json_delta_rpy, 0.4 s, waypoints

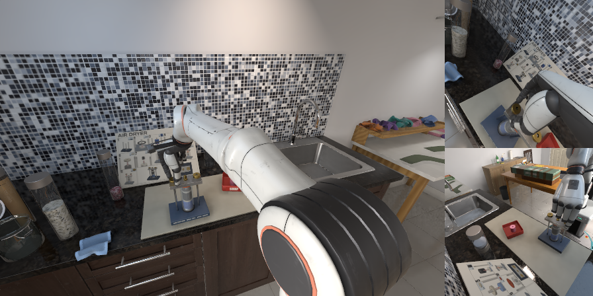R 630 190 194, -1 -1 -100, 89 45 -1, 21, tips 21 37 176, 22 97 178, 9 62 105, -14 57 94, -30 56 85. Camera 30 136 618, 86 -20 -46, -23 -97 0

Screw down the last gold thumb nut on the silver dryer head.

{"arm": {"position": {"x": 0.1, "y": 0.8, "z": 1.0}, "rotation": {"roll": 0.6, "pitch": -0.3, "yaw": 26.9}, "thumb": {"thumb_x": 0.2, "thumb_y": -0.2, "thumb_z": 0.0}, "index": {"index_x": -0.1, "index_y": -0.4, "index_z": 0.0}, "middle": {"middle_x": -0.1, "middle_y": 0.2, "middle_z": 0.4}, "ring": {"ring_x": 0.0, "ring_y": -0.1, "ring_z": -0.1}, "little": {"little_x": 0.3, "little_y": 0.0, "little_z": 0.0}}}
